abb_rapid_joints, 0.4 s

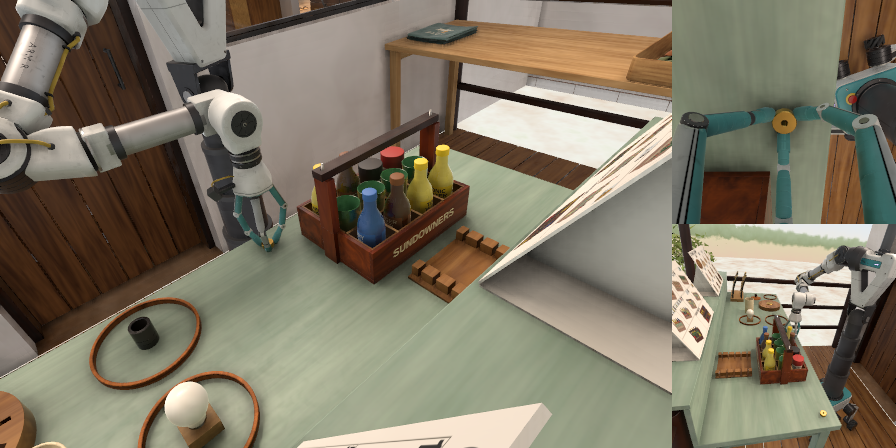R joints 8 56 -51 136 38 -90 -66, 308 -233 14, 0 0 -100, -64 77 0, 21, tips 0 -17 198, 15 9 199, -14 8 199. Torso joints 490. Base. Camera 819 -732 566, -44 67 -60, 87 48 -9
MoveAbsJ [7.8,56.4,-51.3,135.6,38.1,-90.3,-66.3], vmax, fine, tool0;
g_MoveTo 21.1;
Set_thumb [0.0,-17.1,198.4];
Set_index [14.9,8.9,199.4];
Set_middle [-14.4,7.7,199.1];
Set_torso [490.3];
Set_base [0.0,0.0,0.0];

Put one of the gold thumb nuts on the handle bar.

MoveAbsJ [9.0,57.5,-50.3,137.5,40.5,-91.6,-66.8], vmax, fine, tool0;
g_MoveTo 6.6;
Set_thumb [0.0,-6.2,195.1];
Set_index [-3.6,-2.1,192.6];
Set_middle [3.7,-0.3,193.1];
Set_base [0.0,-0.2,0.0];
